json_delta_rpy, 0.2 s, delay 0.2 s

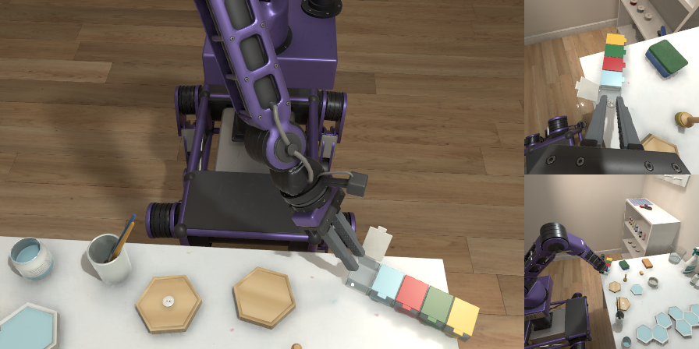R 489 187 63, 24 54 -81, 91 -41 -1, 17. Camera 868 63 763, -61 -3 -80, -6 100 0

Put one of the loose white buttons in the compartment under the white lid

{"arm": {"position": {"x": 1.1, "y": -0.1, "z": -0.8}, "grip": 0.13}}
